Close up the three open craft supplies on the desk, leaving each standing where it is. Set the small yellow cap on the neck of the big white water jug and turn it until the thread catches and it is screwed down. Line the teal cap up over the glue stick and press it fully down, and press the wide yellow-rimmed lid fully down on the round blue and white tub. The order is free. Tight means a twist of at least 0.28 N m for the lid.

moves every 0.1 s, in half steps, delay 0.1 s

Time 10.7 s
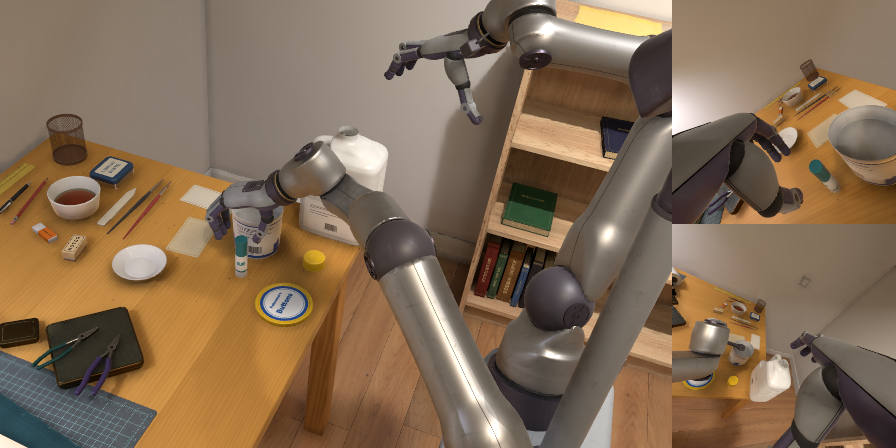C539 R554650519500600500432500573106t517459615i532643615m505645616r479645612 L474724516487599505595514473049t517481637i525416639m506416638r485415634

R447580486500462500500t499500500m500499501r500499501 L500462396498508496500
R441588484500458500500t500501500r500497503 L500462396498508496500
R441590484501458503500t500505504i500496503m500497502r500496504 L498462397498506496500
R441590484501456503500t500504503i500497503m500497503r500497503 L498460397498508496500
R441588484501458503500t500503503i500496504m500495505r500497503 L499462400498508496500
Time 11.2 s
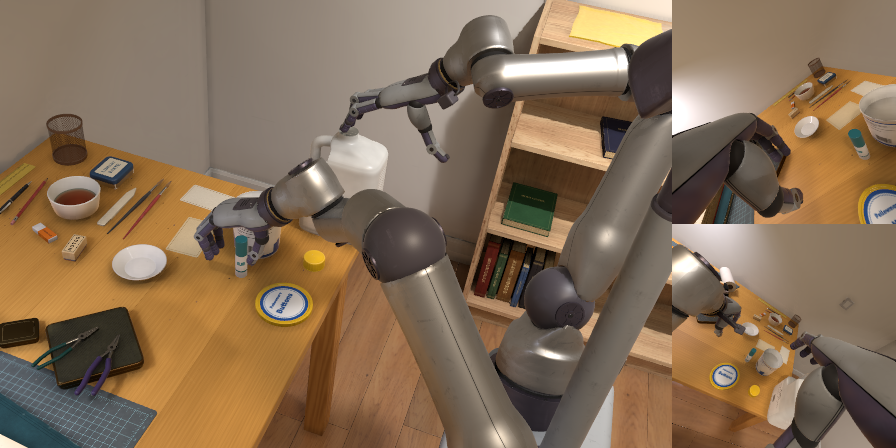C539 R539672515501600500410501544106t517463618i532641617m505642618r480641616 L474713489489599505593512466049t517481637i525416639m505416638r485415634

R440590483499458502500t500502502i500497504m500496504r500497502 L498460397498506499500
R441590484499458502500t500499499i500500501m500499500r500497503 L497460399498506499500
R441590484501458503500t500506504i500496502m500498500r500497502 L497462399498508496500
R441590484501456503500t500502502i500496503m500497503r500498502 L497460399498508496500
R440590483500456500500t500503504i499495504r500497502 L498460397497508498500
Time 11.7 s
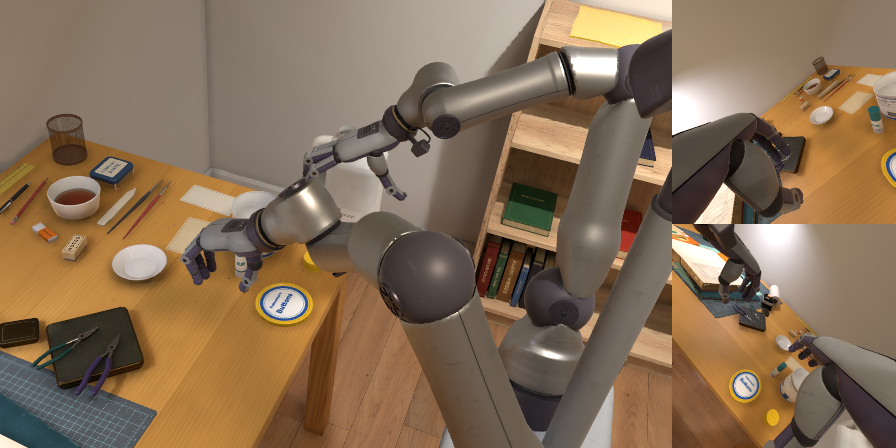C539 R523697511500600500400500505106t517467621i531637621m505638621r480636620 L473702461491599505591511459049t517481637i525416639m506416638r485415634

R439590485500458500500t500502503m500497504r500497503 L498460397497508498500
R440590486502458501500t500503503i500496503m500496503r500497503 L499460400499506497500
R440592486501456503500t500504502i500498501m500498500r500497503 L497458399499506497500
R445592486499460502500t500498499i500501500m500499501r500499501 L497460399497508498500
R448594489500464500500t500502501i500498502m500498502r500498501 L499460400497508498500
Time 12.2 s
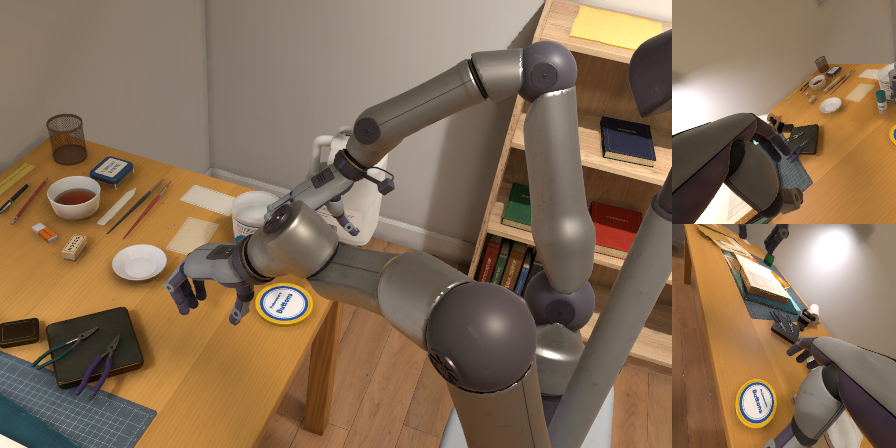C539 R507721507500600500406500465106t517471625i530632625m506633626r481632624 L473691434492600504588509453049t517481637i525416639m505416638r485415634

R458596492500472500500t500506503i500496502m500497501 L499462405498506499500
R468598499500484500500t500498499i500500501m500500501 L499464412498506499500
R481584504501494503500t500501501i500501500m500501500 L499472431498506499500
R487566506t500506503i500495502m500497501 L499480450498504499500
R493546507t500500499i500498501m500499501 L499488471
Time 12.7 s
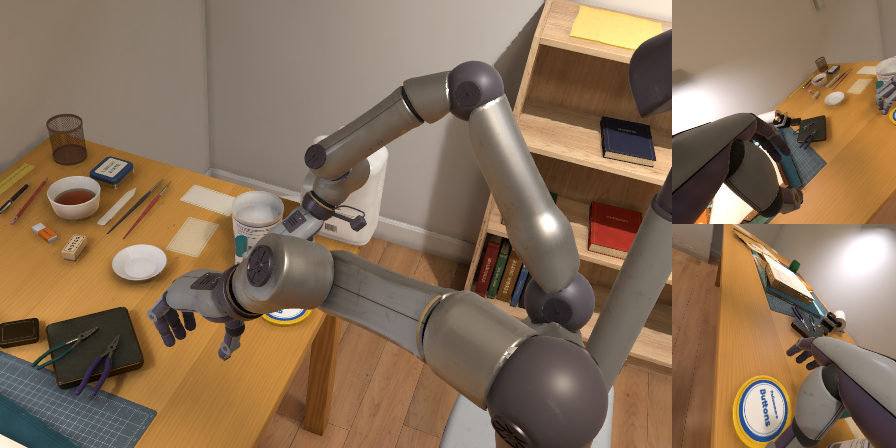C539 R498746506500600500414500449106t517472627i530631627m506632627r481631624 L473682411493600504585508448049t517481637i525416639m506416638r485415634

R496528502500500500500t500501501i500497502m500498501 L499496490
R499516502t500495497i500502499m500501500 L499500497498500499500
Rt500498499i500501500 L500500500
hold
Ri500501500
hold
